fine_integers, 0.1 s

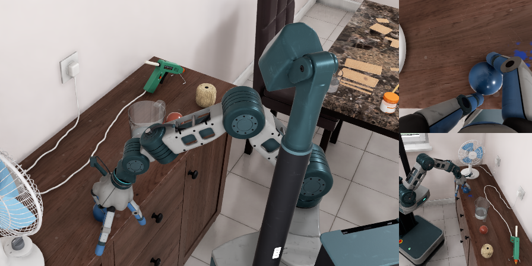R 362 452 834, 15 39 -91, -13 -91 -40, 76, tips 0 31 140, 64 0 163, 0 126 136, -125 0 136. Camera -610 539 1930, 73 -27 -63, -29 -95 8
36211,45153,83364,-27203,2141,-1669,7594,0,3119,14001,6351,0,16270,0,12614,13572,-12524,0,13637

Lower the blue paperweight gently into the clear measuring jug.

36178,45134,83324,-27212,2148,-1641,7806,0,2937,14202,4792,0,16269,0,12642,13545,-12561,0,13600
